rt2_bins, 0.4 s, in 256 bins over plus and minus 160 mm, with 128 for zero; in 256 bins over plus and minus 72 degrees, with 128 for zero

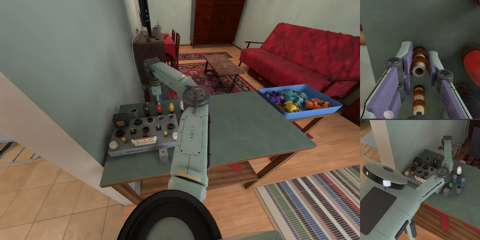R 891 10 38, 0 0 -100, -100 0 0, 19. Base. Camera 236 -15 530, 69 -13 -71, -18 -98 0

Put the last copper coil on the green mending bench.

0 128 128 125 128 128 128 190 128 128 128
